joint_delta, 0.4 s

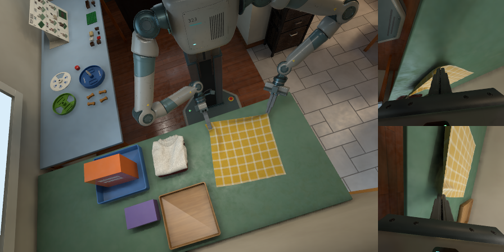R joints 37 27 -120 121 -26 -98 23, 362 -89 52, 75 7 -66, 66 0 75, 2. L joints 23 69 -93 120 -37 -30 -103, 366 274 52, 57 -43 -70, 70 70 13, 2. Torso joints 895. Base. Camera 843 -139 1244, -40 -6 -91, 23 96 -16

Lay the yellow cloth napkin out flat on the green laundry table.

R483497495483477498506498 L519496462480440512369502 B500500500
